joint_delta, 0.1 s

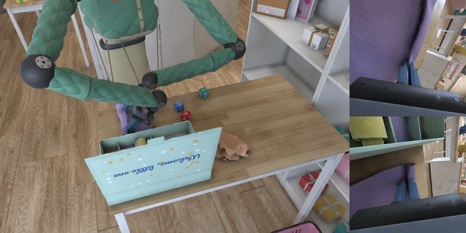R joints 80 26 -125 110 -106 104 102, 545 -187 27, -12 -72 -68, -11 -67 73, 10. L joints 42 30 -91 120 50 -43 78, 396 -165 23, -11 -72 -68, -10 -67 73, 5. Torso joints 836. Base. Camera 1492 -335 962, -67 28 -68, 42 91 -4

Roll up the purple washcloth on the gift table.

R501501500501501501500508 L500500500500500500500502 B500500500
